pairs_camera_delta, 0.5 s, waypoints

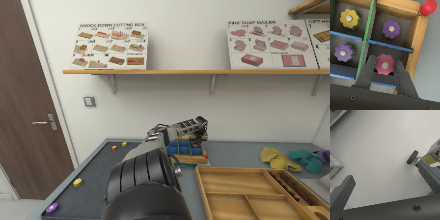R 279 291 -261, -26 96 -10, -84 -17 52, 110. L 210 242 756, 2 81 59, 100 2 -6, 32. Base. Head 80 18. Camera 538, 0 -95 -31

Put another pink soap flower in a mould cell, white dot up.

R: position x=+0 y=+0 z=+0 | L: position x=+0 y=+26 z=+8 grip=-4 | base forward=+0 left=+0 turn_left=+0.0 | head pan=-0.1 tilt=+0.0
